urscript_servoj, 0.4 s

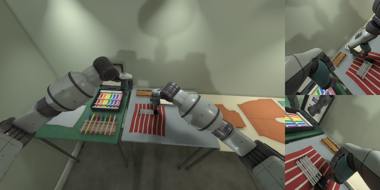R joints 62 33 -52 108 29 -75 38, 711 -53 40, 0 0 -100, 95 30 0, 23, tips 21 36 153, 30 80 155, 6 79 155. L joints 68 44 -45 116 46 -80 31, 698 142 165, -1 0 -100, -93 37 1, 24, tips 22 -35 153, 30 -79 155, 6 -79 154. Torso joints 479. Base. Camera 197 6 643, 70 5 -71, 7 -100 0
servoj([1.0867, 0.5797, -0.9160, 1.8861, 0.5040, -1.3102, 0.6695]) # right
rq_move(206) # right
set_thumb([0.021, 0.036, 0.153]) # right
set_index([0.030, 0.080, 0.155]) # right
set_middle([0.006, 0.079, 0.155]) # right
servoj([1.1795, 0.7669, -0.7813, 2.0281, 0.7967, -1.3938, 0.5404]) # left
rq_move(204) # left
set_thumb([0.022, -0.035, 0.153]) # left
set_index([0.030, -0.079, 0.155]) # left
set_middle([0.006, -0.079, 0.154]) # left
set_torso([0.479])
set_base([0.000, 0.000, 0.0000])

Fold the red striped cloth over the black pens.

servoj([1.0878, 0.5799, -0.9153, 1.8874, 0.5042, -1.3113, 0.6697]) # right
set_thumb([0.022, 0.037, 0.153]) # right
set_index([0.030, 0.079, 0.155]) # right
servoj([1.1215, 0.6921, -0.8585, 1.9615, 0.6621, -1.3068, 0.5629]) # left
rq_move(205) # left
set_thumb([0.022, -0.036, 0.153]) # left
set_index([0.030, -0.080, 0.155]) # left
set_middle([0.006, -0.080, 0.154]) # left
set_base([0.000, 0.000, -0.0002])
